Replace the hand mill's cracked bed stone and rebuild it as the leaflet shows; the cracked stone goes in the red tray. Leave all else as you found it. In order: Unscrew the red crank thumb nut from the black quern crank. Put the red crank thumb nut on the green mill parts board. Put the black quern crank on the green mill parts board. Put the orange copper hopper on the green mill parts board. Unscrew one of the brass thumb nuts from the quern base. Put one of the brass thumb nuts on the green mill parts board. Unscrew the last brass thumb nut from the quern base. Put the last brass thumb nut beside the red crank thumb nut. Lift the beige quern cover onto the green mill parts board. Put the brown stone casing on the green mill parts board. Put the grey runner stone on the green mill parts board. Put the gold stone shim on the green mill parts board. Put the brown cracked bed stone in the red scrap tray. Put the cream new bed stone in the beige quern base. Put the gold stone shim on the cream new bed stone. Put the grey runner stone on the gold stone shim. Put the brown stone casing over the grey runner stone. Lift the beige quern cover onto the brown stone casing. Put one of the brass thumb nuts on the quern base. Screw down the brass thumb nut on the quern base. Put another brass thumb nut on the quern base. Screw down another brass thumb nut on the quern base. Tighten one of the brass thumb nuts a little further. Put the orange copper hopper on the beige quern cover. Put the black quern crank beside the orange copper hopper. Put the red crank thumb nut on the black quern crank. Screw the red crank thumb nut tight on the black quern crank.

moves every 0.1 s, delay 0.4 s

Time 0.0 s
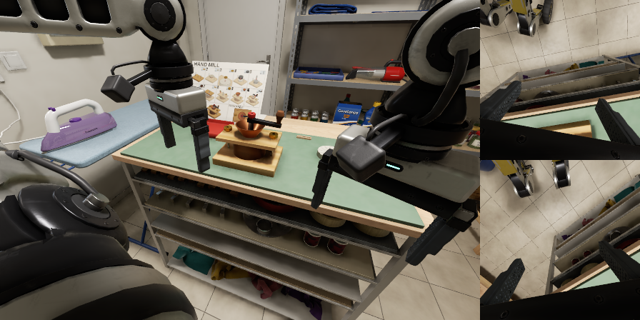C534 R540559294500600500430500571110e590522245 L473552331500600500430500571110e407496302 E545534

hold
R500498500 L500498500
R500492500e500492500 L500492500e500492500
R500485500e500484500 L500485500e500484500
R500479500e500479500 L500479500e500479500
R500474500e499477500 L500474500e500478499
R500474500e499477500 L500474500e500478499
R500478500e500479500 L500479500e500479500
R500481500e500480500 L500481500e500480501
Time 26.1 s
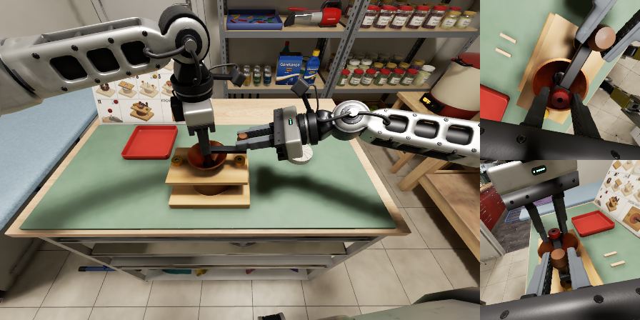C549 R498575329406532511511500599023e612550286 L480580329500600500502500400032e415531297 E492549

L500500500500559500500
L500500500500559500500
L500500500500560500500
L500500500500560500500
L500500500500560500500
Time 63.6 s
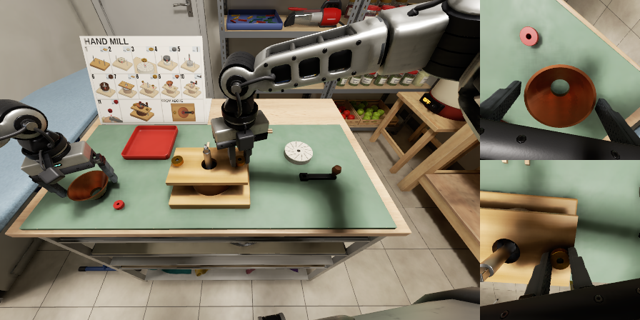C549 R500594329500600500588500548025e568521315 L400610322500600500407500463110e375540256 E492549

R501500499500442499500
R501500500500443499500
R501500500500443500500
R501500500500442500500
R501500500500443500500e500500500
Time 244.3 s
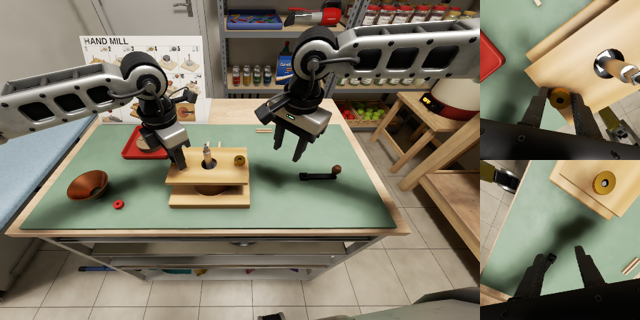C549 R528586329500600500430500571044e595522304 L461594329500600500580500440036e401541289 E492549

L500500500500453500484
L500500500500492500500
L501500500500534500500
L500500500500555500500
L500500500500559500500
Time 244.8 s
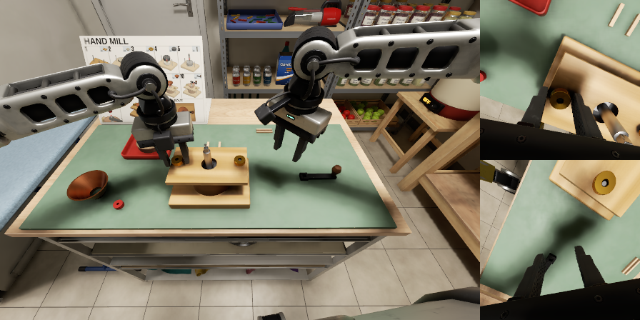C549 R528586329500600500430500571044e595522304 L461594329500600500596500528036e401541289 E492549

L500500499500558500500
L500500499500558500490
L500500500500559500500
L500500500500559500500
L500500500500558500500
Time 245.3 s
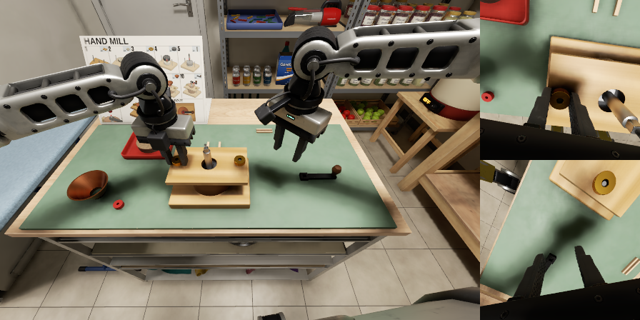C549 R528586329500600500430500571044e595522304 L461594329500600500595500468027e401541289 E492549

L500500500500558500500e499493500
L500500500500559500500
L500500500500555500500
L500500500500534500500
L500500500500512500500
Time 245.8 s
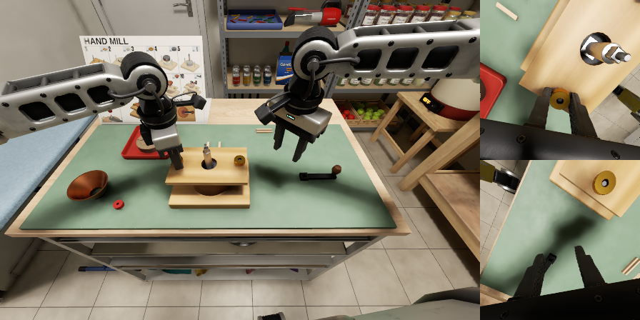C549 R528586329500600500430500571044e595522304 L461594329500600500516500401027e401539289 E492549

hold
hold
L500500500500511500500
L500500500500521500500
L500500500500525500500
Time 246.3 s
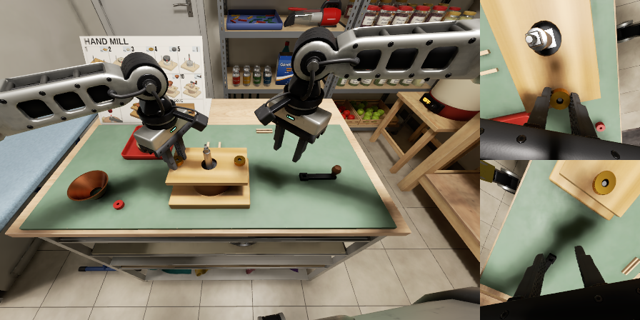C549 R528586329500600500430500571044e595522304 L461594329500600500454500411027e401538289 E492549

L500500500500525500500
L500500500500525500500
L500500500500525500500
L500500500500526500500
L500500500500525500500
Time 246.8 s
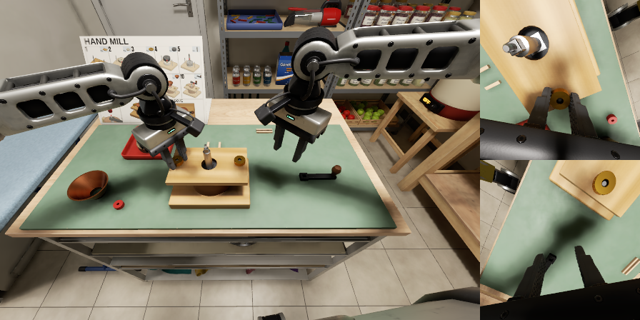C549 R528586329500600500430500571044e595522304 L461594329500600500433500426027e401538289 E492549

L500500500500518500500
L500500500500512500500
L500500500500509500500
L500500500500509500500
L500500500500509500500
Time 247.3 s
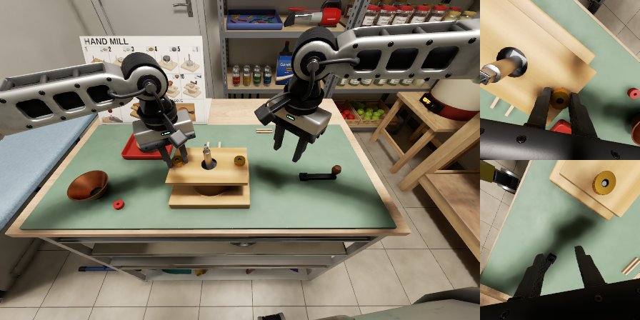C549 R528586329500600500430500571044e595522304 L461594329500600500405500467027e401538289 E492549

L500500500500510500500
L500500500500515500500
L500500500500522500500
L500500500500526500500
L500500500500525500500
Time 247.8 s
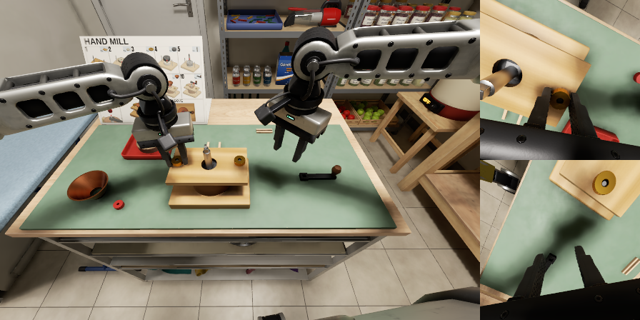C549 R528586329500600500430500571044e595522304 L461594329500600500401500484027e401538289 E492549

L500500500500494500500
hold
hold
hold
L500500500500500500500
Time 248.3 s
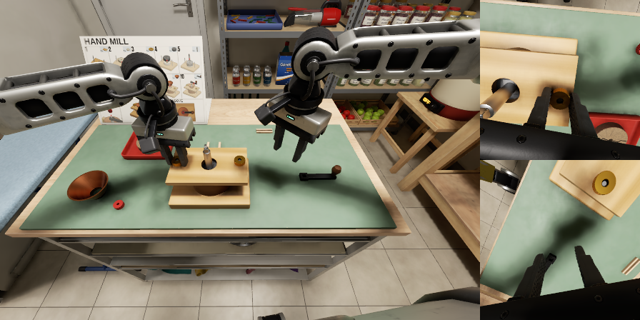C549 R528586329500600500430500571044e595522304 L461595329500600500402500520027e401538289 E492549

L500500500500500500517
hold
hold
hold
R498500500 L500498500
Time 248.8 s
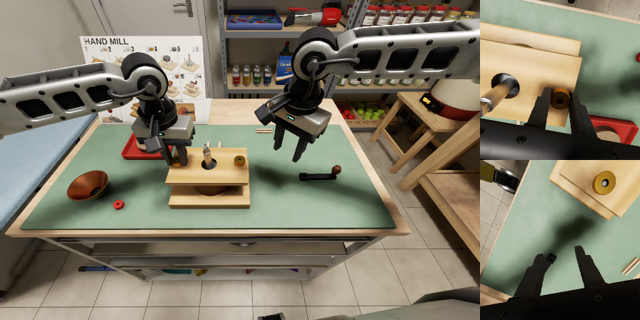C549 R528586329500600500430500571044e595522304 L461595329500600500400500506028e401538289 E492549

R490500500 L500489500
R480501500 L500479500
R467501499 L499473500
R458501499 L497472500
R456501499 L489479499500498500500
R459501499 L479491497500495500540
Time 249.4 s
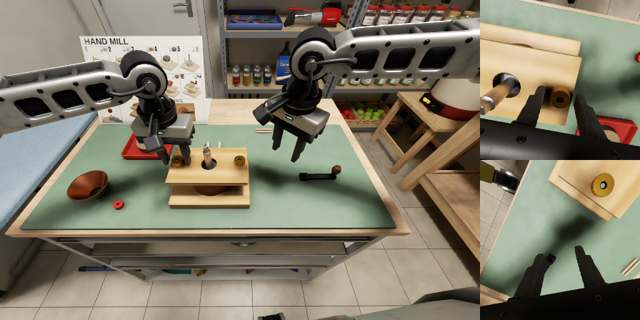C549 R525586329500600500430500571044e591522306 L461591329500600500400500506044e400536289 E492549

R468501499 L467502495500492500540
R479501500 L456509494500491500540
R490500500 L451515493500490500528
L451518493499490500500
L451520494499490500500
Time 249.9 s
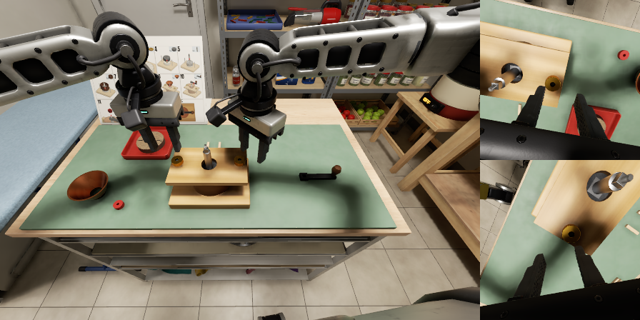C549 R505587328500600500430500571044e575522313 L456581329500600500400500503053e397532287 E492549

L451520494500489500500
L451521493500489501500
L452521494500490501500
L455521494500491500500
L460519495500491500500e491500480
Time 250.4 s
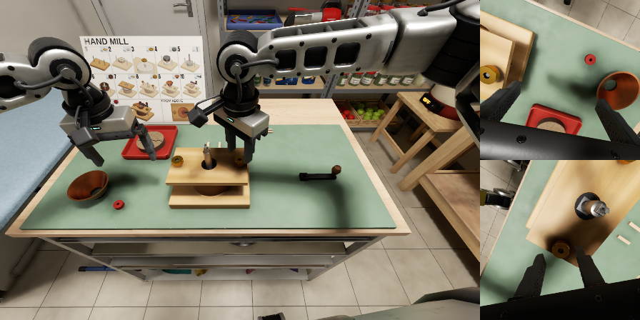C549 R500587328500600500430500571044e570523315 L428590325500600500402500482110e380537268 E492549

L470514496500493500500
L480509498500496501500
L490505499
hold
hold
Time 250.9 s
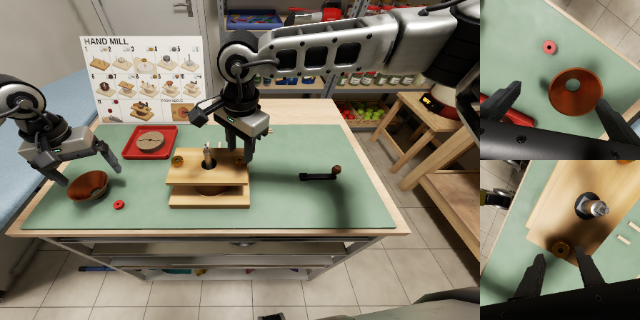C549 R500587328500600500430500571044e570523315 L404601322500600500406500465110e375538256 E492549

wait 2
R499508501
R499515501
R500518501 L500500500
R500516500e497504501
R500509500
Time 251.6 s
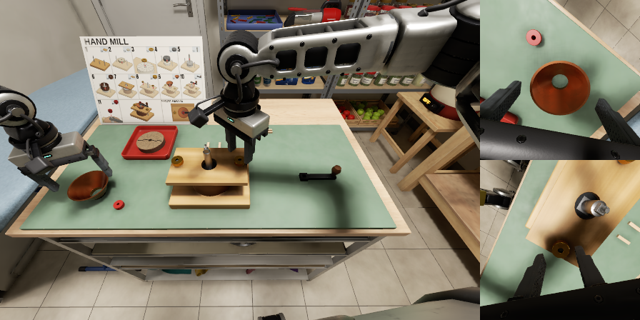C549 R500587329500600500430500571044e570523315 L400603322499600500407499463110e374538255 E492549

R500502500
hold
R500500500500500500476
hold
hold
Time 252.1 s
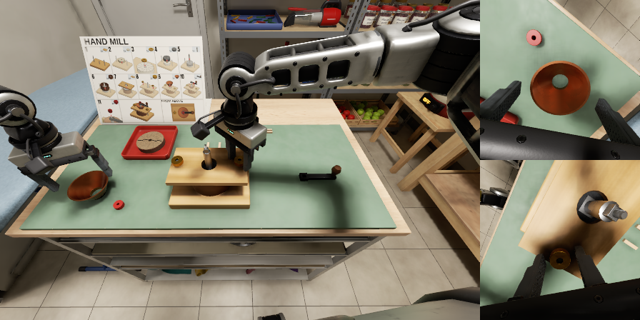C549 R500594329500600500430500571044e569525315 L400603322500600500407499463110e374538255 E492549

hold
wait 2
R500500500500510500490
R500500500500521500500
R500500500500526500500
R500500500500526500500
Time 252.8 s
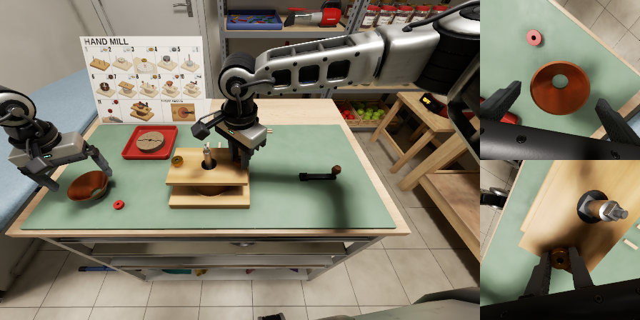C549 R500594329500600500430500571026e569525315 L400603322499600500407499463110e374538255 E492549

R500500500500525500500
R500500500500525500500
R500500500500526500500
R500500500500525500500
R500500500500519500500
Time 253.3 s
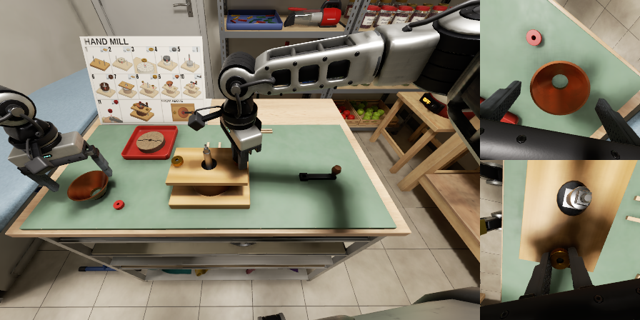C549 R500594329500600500467500594025e569525315 L400603322500600500407499463110e374538255 E492549

R500500500500513500500
R500500500500510500500
R500500500500509500500
R500500500500509500500
R500500500500509500500
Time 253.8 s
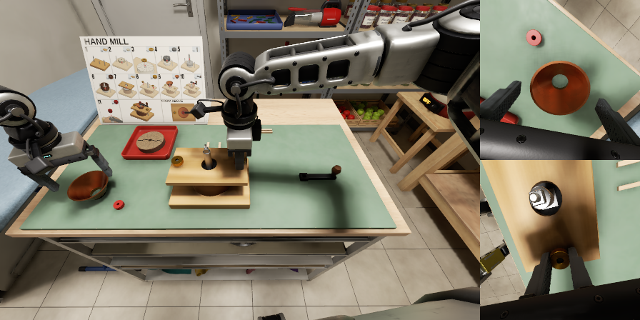C549 R500595329500600500504500600025e569525315 L400603322500600500407499463110e374538255 E492549

R500500500500509500500
R500500500500498500500
hold
hold
hold
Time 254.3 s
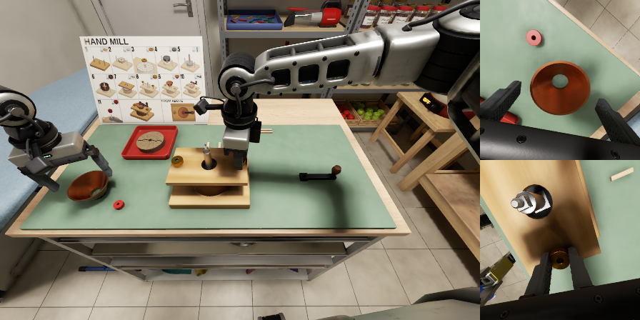C549 R500595329500600500518500598025e569525315 L400603322500600500407499463110e374538255 E492549

hold
R500500500500498500519 L500507500
L499514500
L499517500
R500500500500500500500 L500515500
L500509500
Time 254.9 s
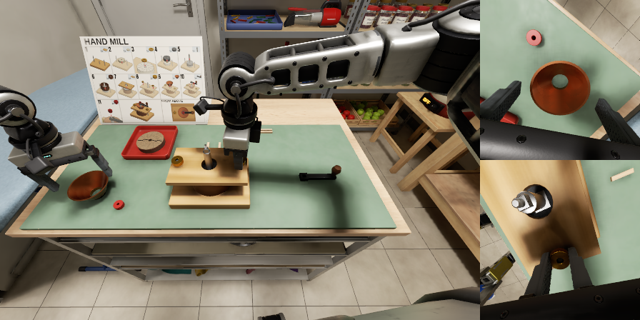C549 R500595329500600500514500599037e569525315 L400604322500600500407499463110e374539256 E492549

hold
hold
L500500499500500500477
hold
L500500500
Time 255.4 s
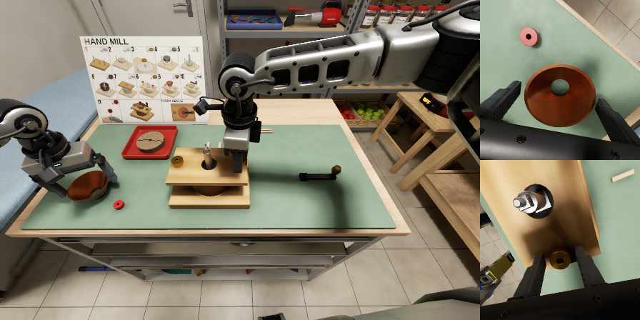C549 R500595329500600500514500599044e569525315 L400610322499600500407499463110e375541256 E492549

hold
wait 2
R500490500 L501490500500500499490
R502481500 L504479501
R512481501500499500500 L514468502
R523488503500498500500 L525462503499500500500
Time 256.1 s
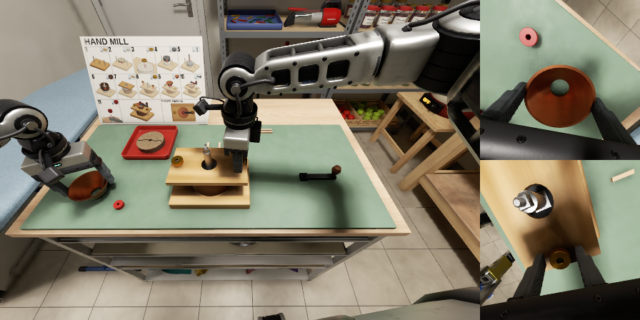C549 R500595329500600500514500599044e569525315 L400610322499600500407499463094e375541256 E492549

R536500505500497500500 L534461504498500500500
R544511506500496500500 L540464505498500499500
R548519506500496500500 L543467505498500499500
R548523505500496500500 L545469505498500499500
R547525505500496500500e534510481 L547472505498500499500e518487531
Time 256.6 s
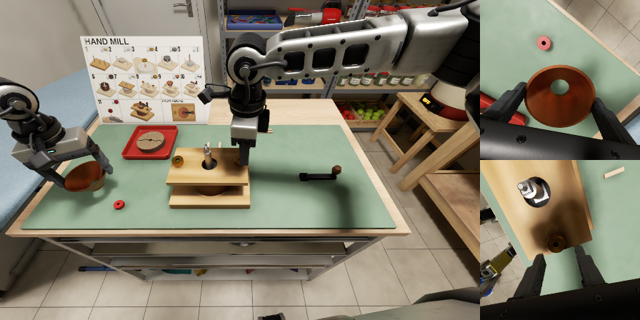C549 R506587330500600500512500599044e578522312 L408596323500600499407500463094e376537260 E492549

R546527506500496500500e530509481 L547473505498500499500
R543527506500496500500 L548475505498500499500
R538526505500496500500 L549477506498500499500
R528521503 L550479506497500499500
R517515502500499499500 L551480506497500498500
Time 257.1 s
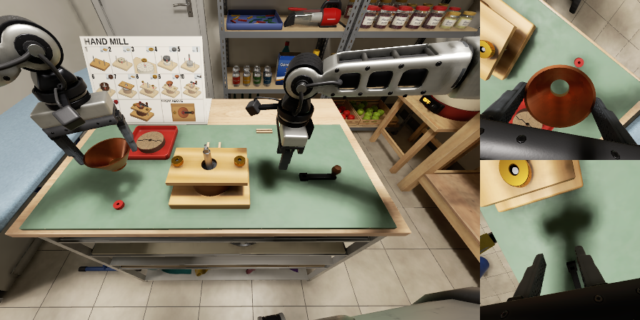C549 R532599333500600500504500600044e598528302 L432579325502600495407500463094e385531275 E492549

R508508501 L551483506
L551487506498500499500
R500500500500500500500 L548494505498500499500
L541502504498500499500
L526513503
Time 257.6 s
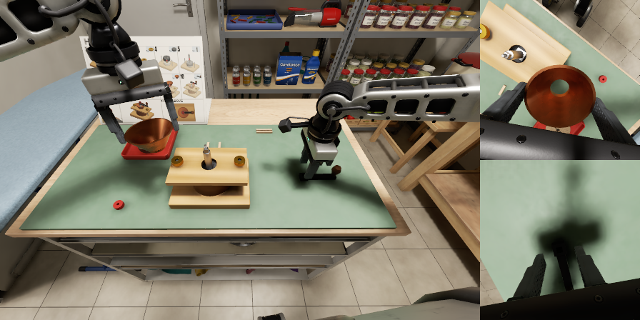C549 R547610334500600500499500600044e605532297 L459567328504599490407500463094e403525291 E492549

L512524501
L503534501
L500538500
L500532500
L500522500e498509499
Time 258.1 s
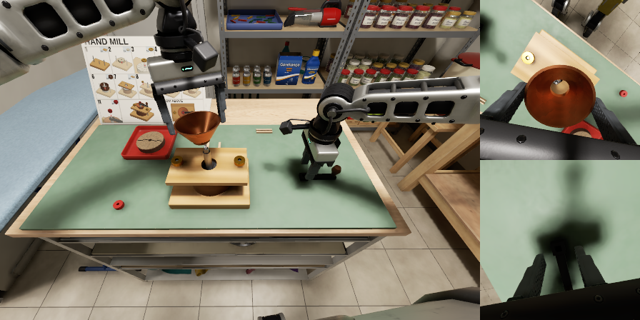C549 R548610334500600500499500600044e605532297 L479568330504599487407499463094e417527298 E492549

L500512500e498502499
hold
hold
hold
hold
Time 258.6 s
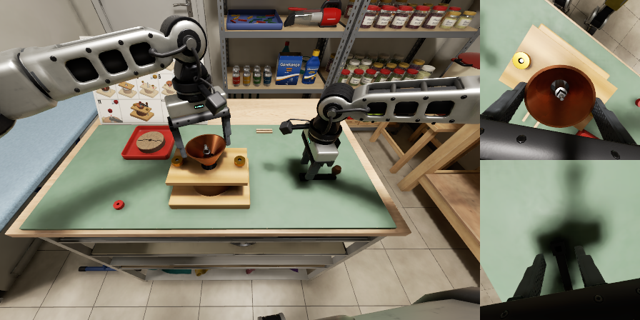C549 R548611334500600500499500600044e605533297 L480585330505599487407499463094e417534298 E492549

L499500499500500499500
L499502499
L500503499
L500503500
hold
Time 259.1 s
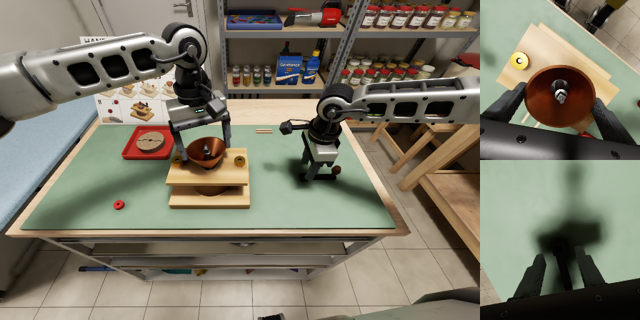C549 R548611334500600500499500600044e605532297 L480585330505599487407500463094e416534298 E492549

L500501502501500501500
L500501501504500502500
L501501499506500502500
L501502498506500502500
L501503498505500502500
